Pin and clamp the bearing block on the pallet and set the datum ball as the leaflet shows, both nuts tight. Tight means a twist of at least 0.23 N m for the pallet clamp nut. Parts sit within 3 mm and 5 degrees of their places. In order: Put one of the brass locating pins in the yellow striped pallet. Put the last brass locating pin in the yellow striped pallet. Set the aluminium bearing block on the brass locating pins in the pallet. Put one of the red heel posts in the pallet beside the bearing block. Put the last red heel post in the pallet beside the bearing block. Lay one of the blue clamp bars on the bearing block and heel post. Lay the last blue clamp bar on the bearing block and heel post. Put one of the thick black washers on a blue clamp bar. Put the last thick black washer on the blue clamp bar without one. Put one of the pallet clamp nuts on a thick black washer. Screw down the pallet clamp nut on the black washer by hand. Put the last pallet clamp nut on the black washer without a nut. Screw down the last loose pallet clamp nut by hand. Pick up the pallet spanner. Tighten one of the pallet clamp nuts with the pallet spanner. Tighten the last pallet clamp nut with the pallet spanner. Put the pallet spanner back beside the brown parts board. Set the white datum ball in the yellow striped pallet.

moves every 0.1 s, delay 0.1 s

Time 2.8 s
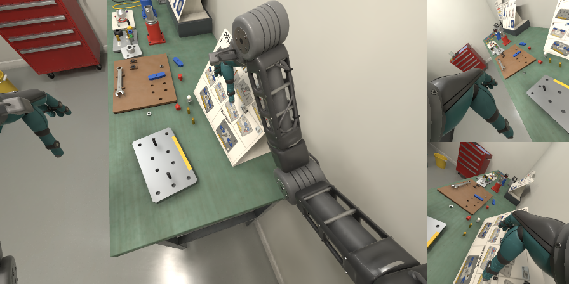C558 R508590358500600500469501595096t515488623i521606624m504606625r487607622e554611294 L413582313500600500531500405096t515512623i521394624m504394625r487393622e395604238 E482558

hold
E510501
E535504
E565507
E585509
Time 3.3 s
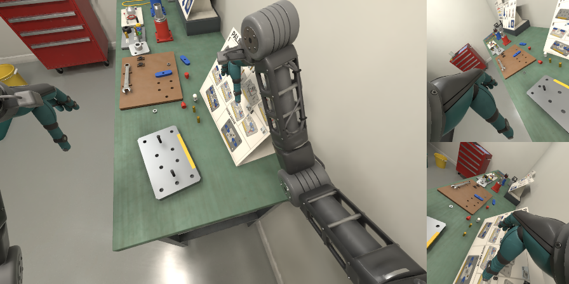C558 R521590357500600499480501598096t515488623i521606624m504606625r487607622e560611288 L422582323500600500520500402096t515512623i521394624m504394625r487393622e396603250 E489558

E584509
E561506
hold
hold
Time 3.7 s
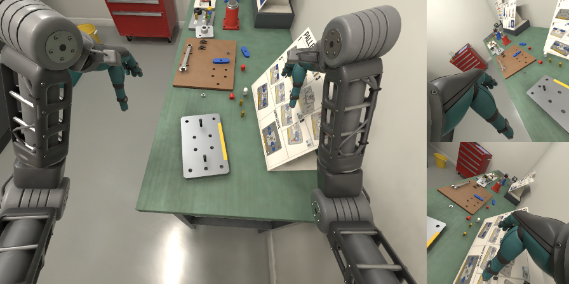C560 R555589346500600499509501600096t515488623i521606624m504606625r487607622e573610269 L450582342500600500491500400096t515512623i521394624m504394625r487393622e404603280 E505560

hold
hold
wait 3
R500497500e500497500 L500497500e500497500
R500490500e500490500 L500490500e500490500
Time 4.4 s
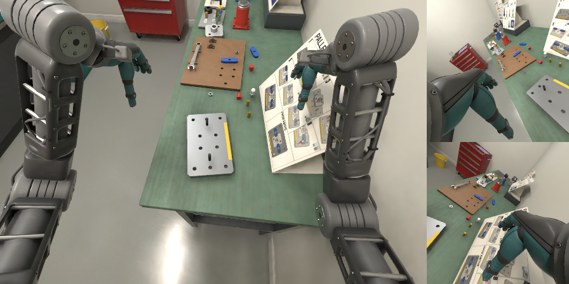C560 R557589345500600499510501599096t515488623i521606624m504606625r487607622e573610268 L452582342501600500489500401096t515512623i521394624m504394625r487393622e405603281 E506560

R500481500e500482500 L500481500e500482500
R500475500e500476501 L500475500e501476501
R500473500e500474502 L500473500e501474502
R500475500e500476502 L500475500e501476502
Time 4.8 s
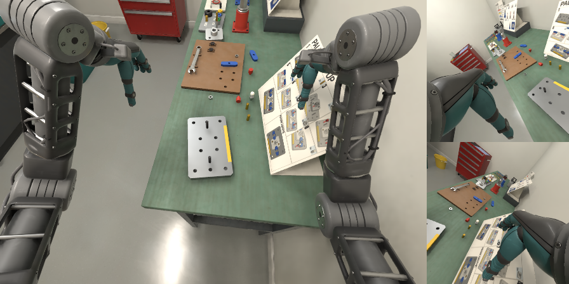C560 R557588345500600499510500599096t515488623i521606624m504606625r487607622e573608269 L452581342501600500489500401096t515512623i521394624m504394625r487393622e406601282 E506560

R500479500e500479500 L500479500e500479500
R500479500e500479500 L500479500e500479500
R500479500e500479500 L500479500e500479500
R500482500e500481499 L500482500e499481499
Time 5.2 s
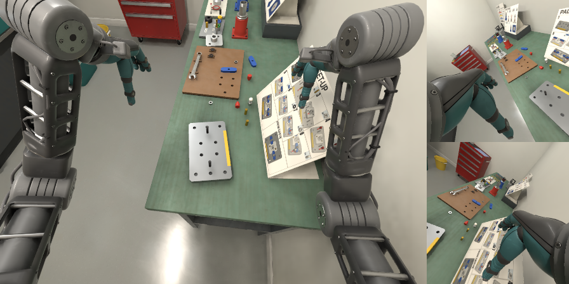C560 R557588345500600499510501599096t515488623i521606624m504606625r487607622e573608269 L452580342501600500489500401096t515512623i521394624m504394625r487393622e406601282 E506560

R500489500e500486497 L500488500e498486497
R500496500
L500500500
hold
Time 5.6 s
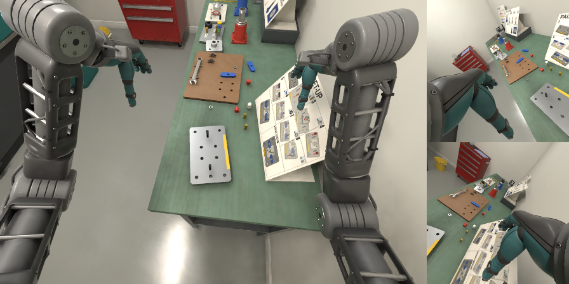C560 R557590345500600499510501599096t515488623i521606624m504606625r487607622e573611268 L452582342500600500489500401096t515512623i521394624m504394625r487393622e405603281 E506560

hold
hold
hold
Li501500500r500507501
Li502500500m501500500r500533498
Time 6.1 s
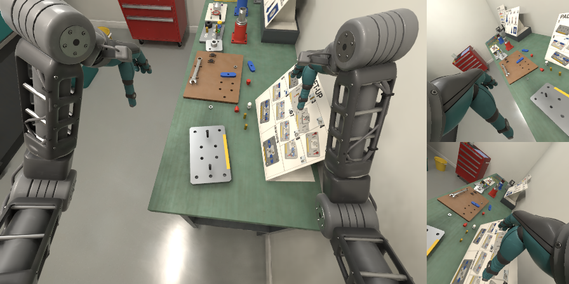C560 R557589345500600499510501599096t515488623i521606624m504606625r487607622e573610268 L452582342500600500489500401096t515512623i521394624m504394625r487393622e405603281 E506560

Lm502500500r502561474
Li502500500r502553453
Lr504527451
Lr501507474
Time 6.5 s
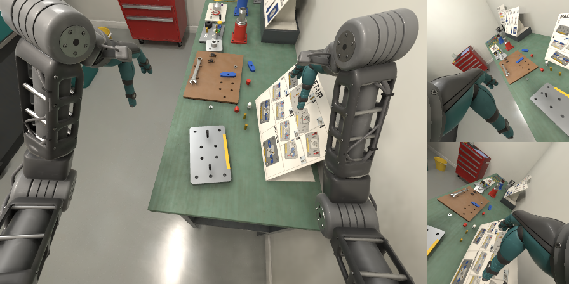C560 R557589345500600499510501599096t515488623i521606624m504606625r487607622e573610268 L452582342501600500489500401096t515512623i524395624m506394625r490458585e405603281 E506560

Lr500502493
Lr500500496
R499492503503500500500e506495501 L501501500t500490501i500514501m500511500
R498475509508499501500e518485504 L505504500500502500500t500488501i500515501m500512500e497500499
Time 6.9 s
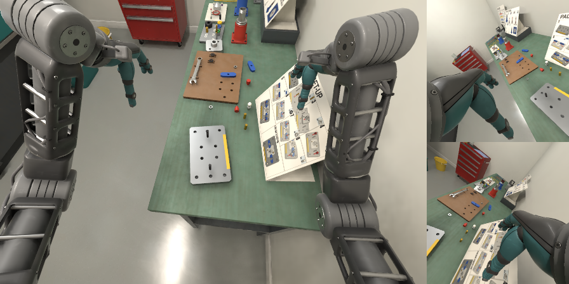C560 R557589345500600500510500599096t515488623i521606624m504606625r487607622e574610268 L452582342501600500489500401096t515512623i524395625m506394625r490460568e405603281 E506560

R498461513513498501500e527476506 L510508501500503500500t500486501i500512500m500512500e494499498
R498456513515498502500e525475506 L513511501500504500500t500488500i500511500m500512500e492498498
R497455512515498502500e513479506 L517515501500505500500t500487500i500512500m500512500e490496497
R496454510515499502500 L523521501500507500500t500488500i500512500m500512500e489495497
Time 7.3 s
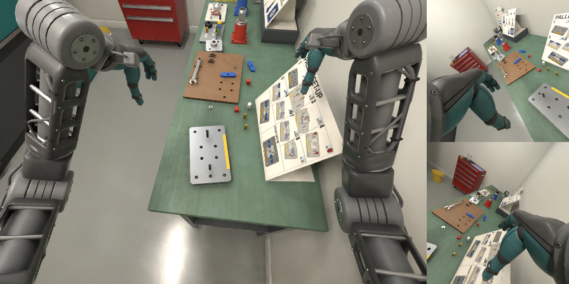C560 R556573351498598518508483598096t515488623i521606624m504606625r487607622e583600271 L456585343500600500485500401066t515494624i524415626m506412625r490460567e402602280 E506560

R496453508515499502500 L530526502500509500500t500489500i500512500m500512500e493499497
R497453506516498501500 L536531502500510499500t500490500i500512500m500512500
R498453505516498501500 L539533502500511499500t500491500i500511500m500512500
R497452503515498501500 L541535502500512499500t500490500i500506500
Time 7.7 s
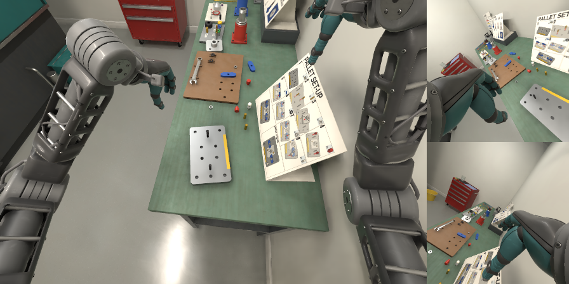C560 R554554355496592539507462592096t515488623i521606624m504606625r487607622e582593273 L470597344500600500472500404036t515480625i524431626m506427625r490460567e403604280 E506560

R496451501515499501500 L540534502501512500500t500492500i500503500m500505500
R497451500515499501500 L540534502501512500500t500496500m500504500
R497451498515498501500 L540535502500512500500t500499499i500502499m500502499
R497451495515498501500e504481503 L540535503500512499500t501492497i499505498m500505498r500500498
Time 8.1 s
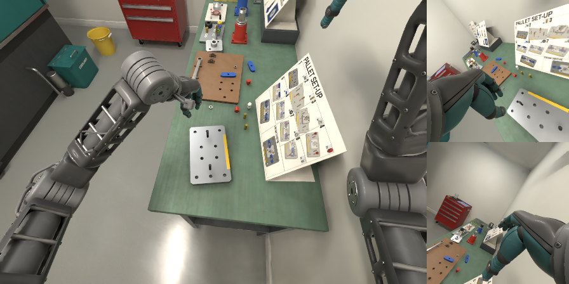C560 R553533356493582557506443582096t515488623i521606624m504606625r487607622e581586276 L487611345500600500456500410022t515472625i524435626m506435625r490460567e411610280 E506560

R497450493516499501500e509481501 L540534502500512499500t500499500i499500500m501500500r500500499
R498450491516499501500e510481500 L540534502500512500500i500498501
R497451490515498501500e505481501 L540534502501512500500r500500501
R497451488515498501500 L540534502501512499500
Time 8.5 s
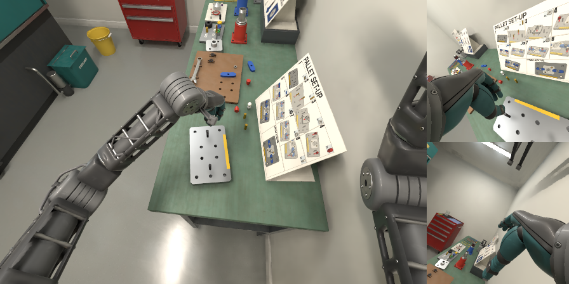C560 R551511354491567574505427568096t515488623i521606624m504606625r487607622e584578276 L503626346500600500441500419020t515471624i523436625m507436625r490460565e421613280 E506560

R497452486515498501500 L540535502500512499500
R497451484515498501500 L540535502500511500500
R497451482515499501500 L538533502501511500500
R497452480515499501500 L535529502501510499500
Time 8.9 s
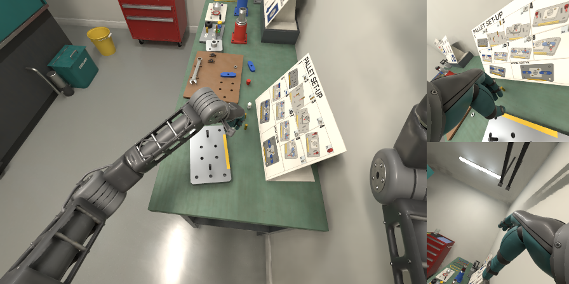C560 R550490348488550586504414551096t515488623i521606624m504606625r487607622e582570277 L520641347500600500428500430021t515471624i524436626m507435625r490460566e433615280 E506560

R497462482513499501500 L526522502500508499500
R499480490 L513511501500504500500
L503503500
L499500500
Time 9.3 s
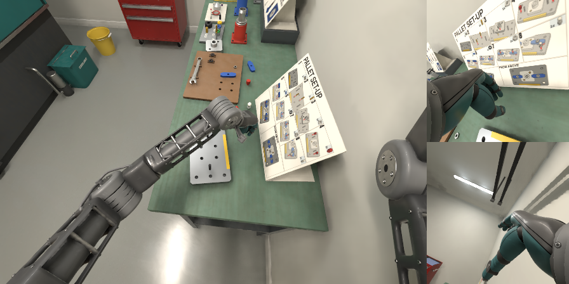C560 R549477343487538592505408538096t515488623i521606624m504606625r487607622e582567278 L529648347500600500422500437021t515471624i524436626m507435625r490460566e438615280 E506560

hold
B503500500
B513500500
B529500500
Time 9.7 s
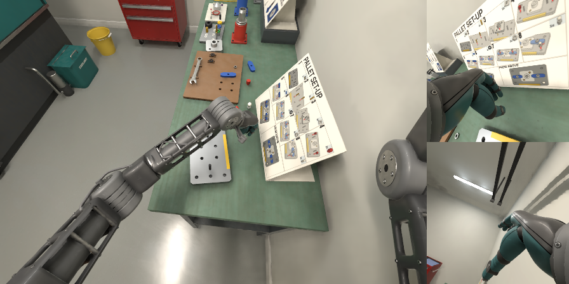C560 R549477343487538592505408538096t515488623i521606624m504606625r487607622e582567279 L529648347501600500422500437021t515471624i524436626m507435625r490460566e438615281 E506560

B544500500
B554500499
B558500499
B557500499
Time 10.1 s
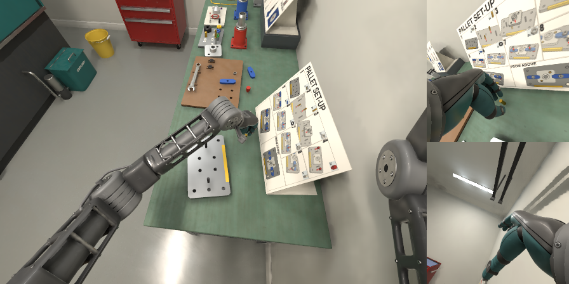C560 R549477343487537592505408538096t515488623i521606624m504606625r487607622e582567281 L529648347501600500422501437021t515471624i524436626m507435625r490460566e439616283 E506560

B550500500
B538500500
B523500500
hold
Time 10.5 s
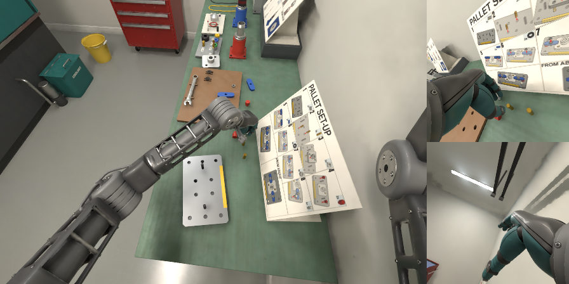C560 R549477343487537592505408538096t515488623i521606624m504606625r487607622e582567278 L529648348501600500422501437021t515471624i524436626m507435625r490460566e438616280 E506560

hold
hold
hold
R500499501
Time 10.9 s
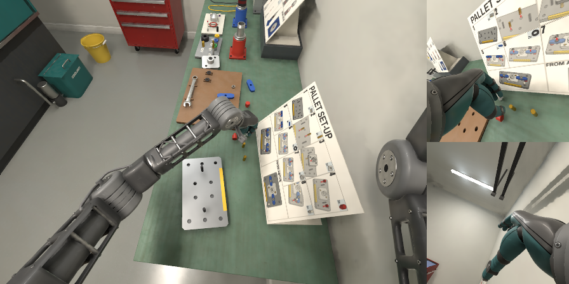C560 R549477343487538592505408538096t515488623i521606624m504606625r487607622e582567278 L529648347501600500422500437021t515471624i524436626m507435625r490460566e438615280 E506560

hold
hold
hold
L502510500t500502500i500498500m500498500
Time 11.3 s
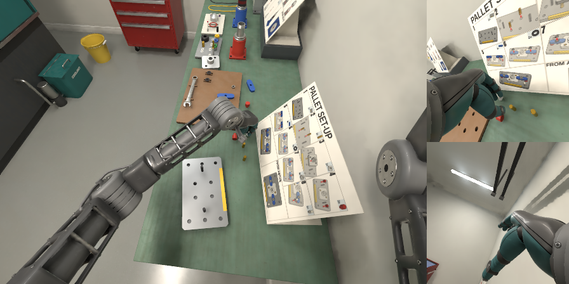C560 R549477343487538592505408538096t515488623i521606624m504606625r487607622e582567278 L529648347501600500422500437021t515471624i524436626m507435625r490460566e438615280 E506560

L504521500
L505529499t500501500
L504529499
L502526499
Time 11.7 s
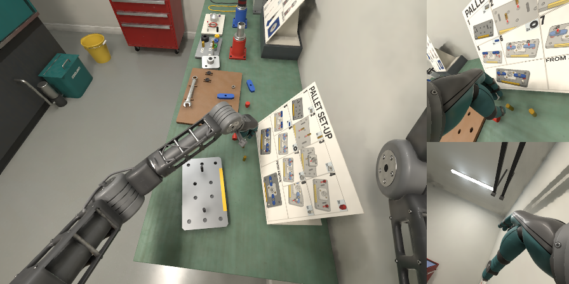C560 R549477343487538592505408538096t515488623i521606624m504606625r487607622e582567278 L530657347500600500422500437024t515473624i524434626m507434625r490460566e440618278 E506560

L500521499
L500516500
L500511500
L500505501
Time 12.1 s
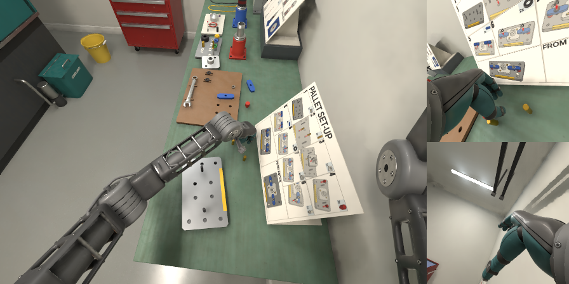C560 R549477343487538592505408538096t515488623i521606624m504606625r487607622e582567278 L531665347500600500422500437024t515473624i524434626m507433625r490460566e441620276 E506560

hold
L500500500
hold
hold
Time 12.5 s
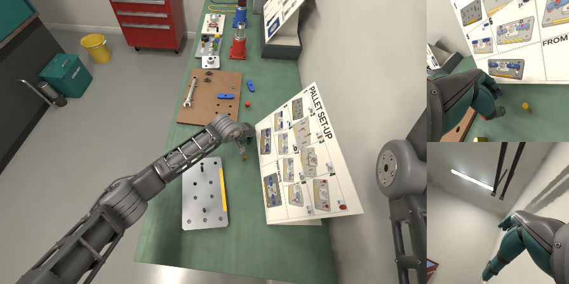C560 R549477343487538592505408538096t515488623i521606624m504606625r487607622e582567278 L531666347501600500422500437024t515473624i524434626m507433625r490460566e441620276 E506560

hold
L500496500t500497500i500502500m499501500
L500490500t501492498i500504499m499503499r500500497
L499485501t500497500i500502500m500501500r500500499
L498482501t500501500m500501500r500500501
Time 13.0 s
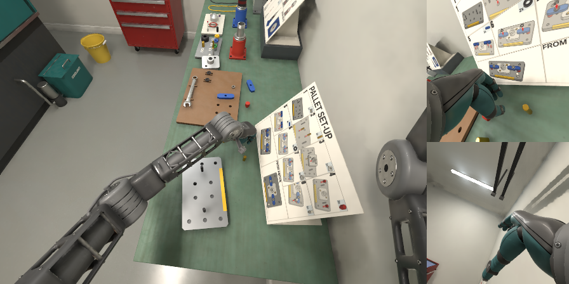C560 R549477343487538592505408538096t515488623i521606624m504606625r487607622e582567278 L531663347501600500422500437016t516467623i524437625m506435625r490460564e441619277 E506560

L495475502500502500500
L490470504500504500500
L480470509500507500500
L471474513500510500500
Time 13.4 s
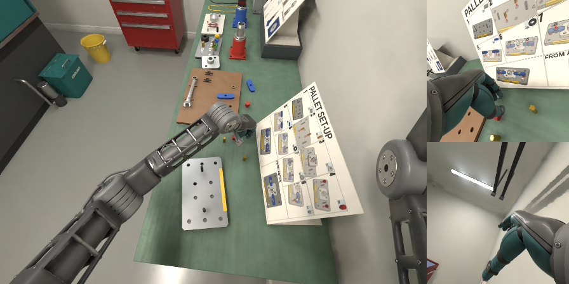C560 R549477343487538592505408538096t515488623i521606624m504606625r487607622e582567278 L526651349501600501419501442019t515470624i524436626m506436625r490460566e437616280 E506560

L466484514499512500500
L466495514499512500500
L470502512500510500500
L477503509500508500500
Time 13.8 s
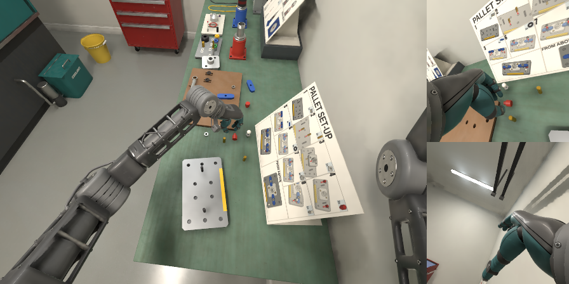C560 R549477343487538592505408538096t515488623i521606624m504606625r487607622e582567278 L513647355501600500410501456019t515470624i524436626m506436625r490460566e429613281 E506560

L487502505
hold
L500501500500500500500
hold
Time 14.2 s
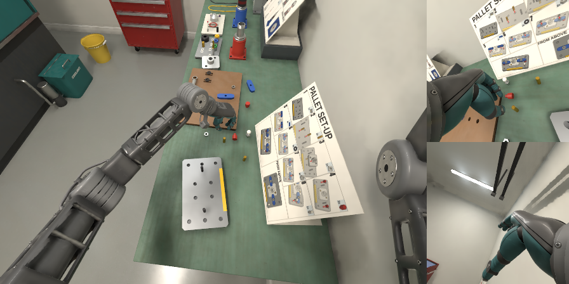C560 R549477343487538592505408538096t515488623i521606624m504606625r487607622e582567278 L509648356501600500409501459019t515470624i524436626m506436625r490460566e428613282 E506560

L500502499t500502501i500498500m500498501
L501510498
L502520495t500502500m500498500
L503528494500501500500
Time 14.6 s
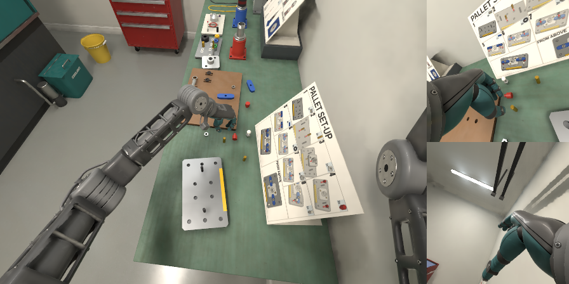C560 R549477343487538592505408538096t515488623i521606624m504606625r487607622e582567278 L510652355501600500409501459023t515472625i524434626m506434626r490460566e428615280 E506560

L502529495
L501527497
L501522499
L501516500
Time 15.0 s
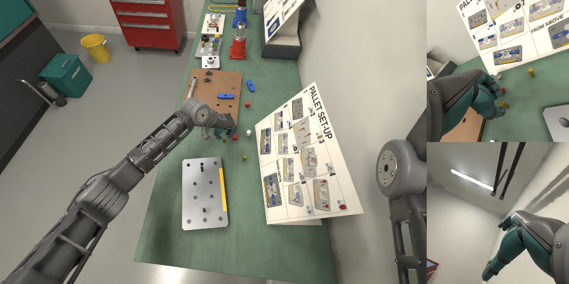C560 R549477343487538592505408538096t515488623i521606624m504606625r487607622e582567278 L510663354501600500408501460024t515473624i524434626m506433625r490460566e429618278 E506560

L500511500
L500506500
hold
L500500500
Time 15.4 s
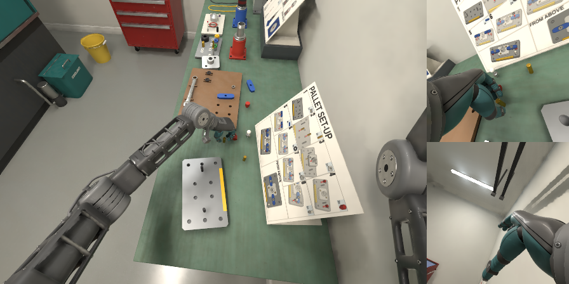C560 R549477343487538592505408538096t515488623i521606624m504606625r487607622e582567278 L510666354501600500408501460024t515473624i524434626m506433625r490460566e430619277 E506560

hold
Lt500495500i500506500m500505500
hold
Lt500495500i500506500m500505500
Lt500496500i500506500m500505500
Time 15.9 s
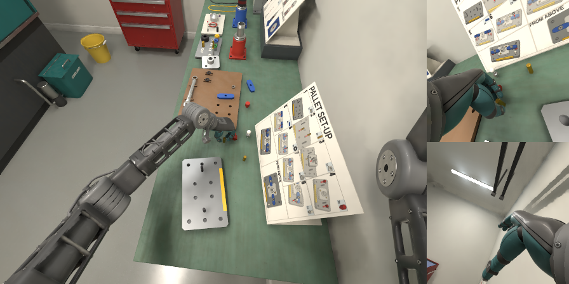C560 R549477343487538592505408538096t515488623i521606624m504606625r487607622e582567278 L510666354501600500408501460015t515469624i524439626m506438625r490460566e430619277 E506560

Lt500496500i500506500m500505500
Lt500496500i500506500m500505500
Lt500496500i500506499m500505500
Lt500501500i500502499m500503500
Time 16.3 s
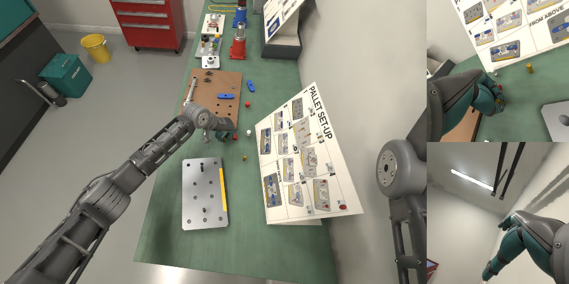C560 R549477343487538592505408538096t515488623i521606624m504606625r487607622e582567278 L510666354501600500408501460006t515465625i524445626m506443626r490460566e430619277 E506560

Lt500496499i499503499m500502499r500500499
Lt501491497i499503499m500502498r500500497
hold
Li499504499m500504498r500500497
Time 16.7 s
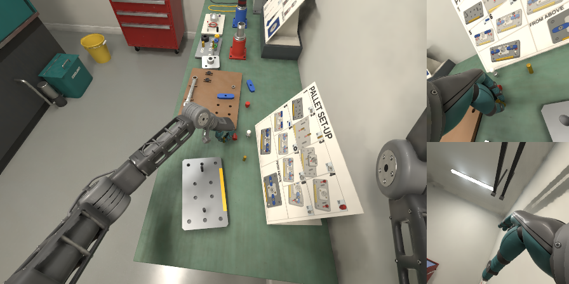C560 R549477343487538592505408538096t515488623i521606624m504606625r487607622e582567278 L510666354501600500408501460003t515464624i524447626m506444625r490460564e430619277 E506560

Lr500500497
hold
Lr500500497
L500499500
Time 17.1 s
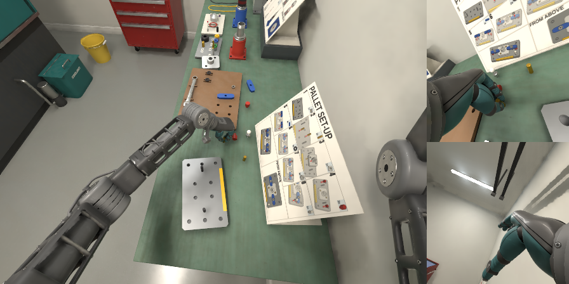C560 R549477343487538592505408538096t515488623i521606624m504606625r487607622e582567278 L510666354501600500408501460003t515463624i524447626m506444625r490460561e430619277 E506560

L500497500r500499497
L500494500
L500491501
L500488500
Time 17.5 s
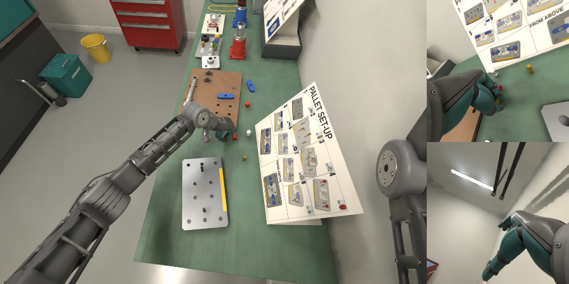C560 R549477343487538592505408538096t515488623i521606624m504606625r487607622e582567278 L510665353501600500408501460003t515463624i524447626m506444625r490459558e429618278 E506560

L499483498e494494504
L497478495500501500500e490493504
L492473488500503500500
L487470479499504500500
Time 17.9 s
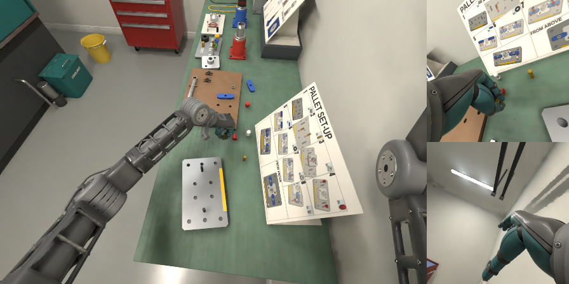C560 R549477343487538592505408538096t515488623i521606624m504606625r487607622e582567278 L509657352501600500408501461003t515463624i524447626m506444625r490459558e425617279 E506560

L481471469499506500500
L478475463499507500500
L475484459500508500500
L474492457499508500500
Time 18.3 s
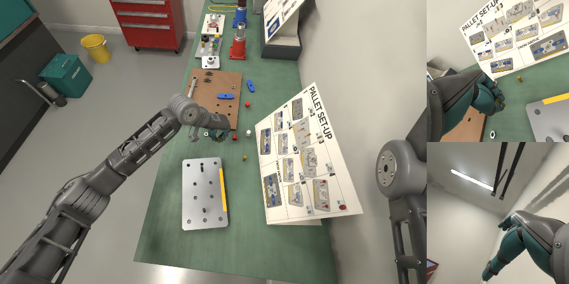C560 R549477343487538592505408538096t515488623i521606624m504606625r487607622e582567278 L502646339501600500405501469003t515463624i524447626m506444625r490459558e411618274 E506560

L473499455499509500500
L473502455499509500500
L474509456499509500500
L476516459499508500500
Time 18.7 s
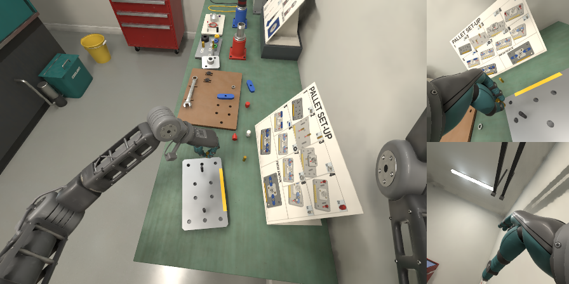C560 R549477343487538592505408538096t515488623i521606624m504606625r487607622e582567278 L491645320501600501402501481003t515463624i524447626m506444625r490459558e396620264 E506560

L479521464499507500500
L483523471499506500500
L488523481
L493521489500502500500
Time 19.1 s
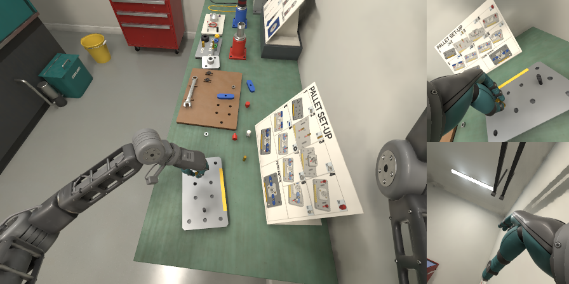C560 R549477343487538592505408538096t515488623i521606624m504606625r487607622e582567278 L482654307501600500400501490003t515463624i524447626m506444625r490459558e387621254 E506560

L497513495
hold
hold
hold
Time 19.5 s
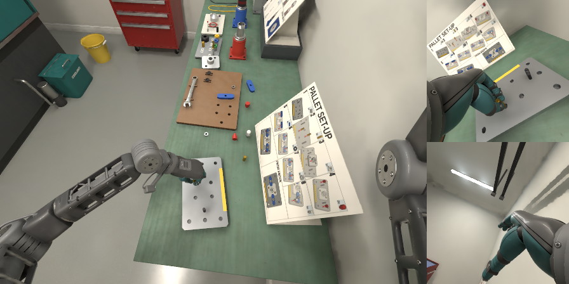C560 R549477343487538592505408538096t515488623i521606624m504606625r487607622e582567278 L481658305501600500400501491003t515463624i524447626m506444625r490459558e386621252 E506560

hold
L500502500498500498500
L500503501498500495500
L499505501
L499505500
